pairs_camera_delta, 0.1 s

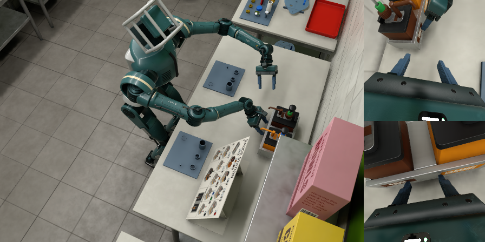R 456 35 1873, 59 61 53, -41 79 -46, 70. L 481 -192 1907, 8 96 26, -82 -8 57, 70. Base. Camera 1679, -2 -51 -86

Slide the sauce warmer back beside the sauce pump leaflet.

R: position x=+17 y=+12 z=-9 rotation rx=-1.1 ry=+1.6 rz=-1.2 | L: position x=+2 y=+2 z=+2 rotation rx=+0.1 ry=-0.2 rz=+0.1 | base forward=+0 left=+0 turn_left=+0.0
